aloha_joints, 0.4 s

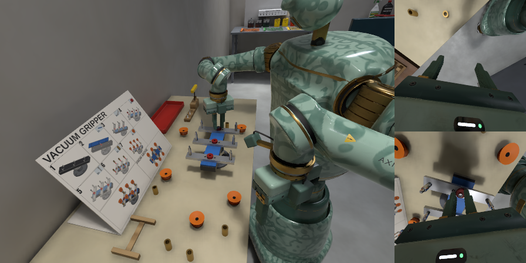R joints 87 35 -78 129 -139 125 133, 367 -114 104, 1 0 -100, -100 -9 -1, 19. L joints 117 82 -92 129 145 -124 13, 361 356 182, 0 -1 -100, -98 -22 0, 74. Torso joints 285. Base. Camera 545 597 566, -10 -83 -55, -98 17 -7
[2.040, 1.432, -1.608, 2.245, 2.527, -2.165, 0.231, 0.68, 1.526, 0.620, -1.353, 2.252, -2.423, 2.179, 2.318, 0.17, 0.285, 0.000, 0.000, 0.000]

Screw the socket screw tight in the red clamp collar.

[2.040, 1.431, -1.608, 2.244, 2.527, -2.165, 0.232, 0.68, 1.523, 0.623, -1.355, 2.250, -2.424, 2.175, 2.315, 0.00, 0.285, 0.000, 0.000, 0.000]
